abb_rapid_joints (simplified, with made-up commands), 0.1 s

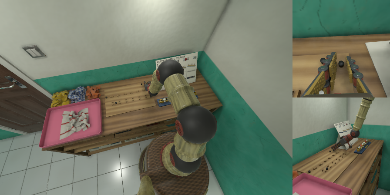R joints 1 20 62 79 0 -33 0, 732 -9 40, 79 -1 -62, -1 -100 0, 23. Torso joints 257. Base. Camera 45 175 933, 50 -13 -85, -25 -97 0
MoveAbsJ [0.7,19.7,62.0,78.9,0.3,-32.9,-0.2], v10, fine, tool0;
g_MoveTo 23.3;
Set_torso [257.1];
Set_base [0.0,0.0,0.0];

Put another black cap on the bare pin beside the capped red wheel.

MoveAbsJ [0.7,19.9,62.0,78.7,0.2,-32.9,-0.2], v10, fine, tool0;
Set_base [0.0,-0.1,0.0];
